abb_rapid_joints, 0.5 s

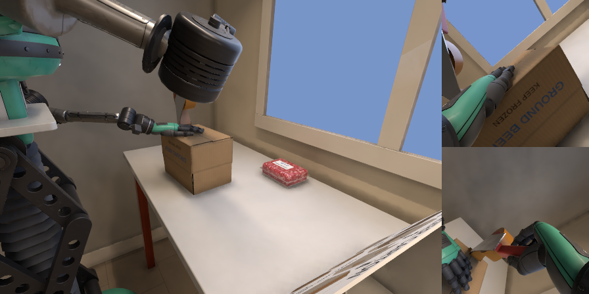R joints 57 35 -55 97 98 -49 -52, 492 35 399, 27 44 -86, -2 89 45, 16, tips 15 32 124, 19 64 125, 3 63 125, -12 55 121, -28 60 109. L joints -3 28 -36 108 -17 -31 42, 442 63 134, 43 -16 -89, -84 30 -46, 28, tips 52 -105 75, 27 -143 97, 4 -152 103, -18 -144 99, -39 -123 85. Torso joints 441. Base. Camera 39 -647 435, 61 72 -34, 77 -64 1
T_ROB_R: MoveAbsJ [56.9,35.5,-54.7,97.5,98.5,-48.5,-51.9], vmax, fine, tool0;
T_ROB_R: g_MoveTo 16.4;
T_ROB_R: Set_thumb [14.6,32.5,123.9];
T_ROB_R: Set_index [19.1,64.4,125.4];
T_ROB_R: Set_middle [2.8,63.3,125.0];
T_ROB_R: Set_ring [-12.0,55.3,120.9];
T_ROB_R: Set_little [-27.7,59.7,109.4];
T_ROB_L: MoveAbsJ [-3.2,27.6,-36.3,107.9,-17.2,-30.7,42.3], vmax, fine, tool0;
T_ROB_L: g_MoveTo 27.9;
T_ROB_L: Set_thumb [52.2,-104.6,75.1];
T_ROB_L: Set_index [26.6,-142.7,97.4];
T_ROB_L: Set_middle [3.7,-152.3,102.8];
T_ROB_L: Set_ring [-18.1,-143.7,98.5];
T_ROB_L: Set_little [-39.4,-123.4,84.7];
Set_torso [440.7];
Set_base [0.0,0.0,0.0];

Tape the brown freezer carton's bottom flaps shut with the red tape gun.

T_ROB_R: MoveAbsJ [53.1,38.0,-51.8,97.9,102.5,-48.2,-56.9], vmax, fine, tool0;
T_ROB_R: g_MoveTo 0.9;
T_ROB_R: Set_thumb [12.6,63.3,109.8];
T_ROB_R: Set_index [20.0,40.8,116.6];
T_ROB_R: Set_middle [4.0,51.0,119.6];
T_ROB_R: Set_ring [-11.2,52.5,119.9];
T_ROB_R: Set_little [-27.6,59.6,109.4];
T_ROB_L: MoveAbsJ [-16.9,25.7,-35.8,119.3,-28.2,-34.8,43.7], vmax, fine, tool0;
T_ROB_L: g_MoveTo 29.3;
T_ROB_L: Set_thumb [55.5,-103.8,74.0];
T_ROB_L: Set_index [26.7,-143.5,96.7];
T_ROB_L: Set_middle [3.7,-153.0,102.4];
T_ROB_L: Set_ring [-18.0,-144.4,97.6];
T_ROB_L: Set_little [-39.3,-122.8,84.0];
